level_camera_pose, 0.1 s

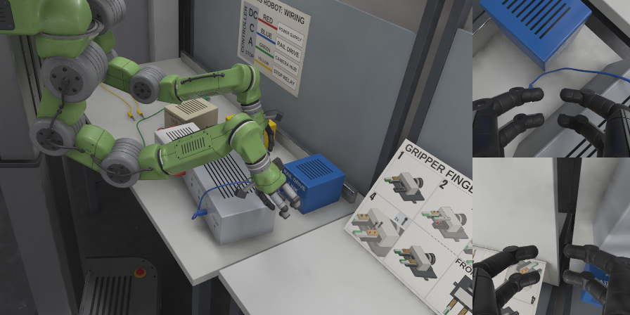R 177 769 877, 50 87 -2, -46 29 84, 30, tips 19 -23 131, 18 23 131, -18 23 131, -18 -23 131. L 141 791 1146, 32 93 -16, -31 -6 -95, 18, tips 18 17 130, 18 -17 129, -18 -16 130, -18 16 129. Base. Camera 1726, 4 57 82, 100 -7 0
R544692469550587498454529584030t500500500i500500500m500500500r500500500 L535698537532593484469494405018t500500500i500500500m500500500r500500500 B500500500

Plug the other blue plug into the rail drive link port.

L533707544516597485470490405015t500498499i500505498m500505498r500495498
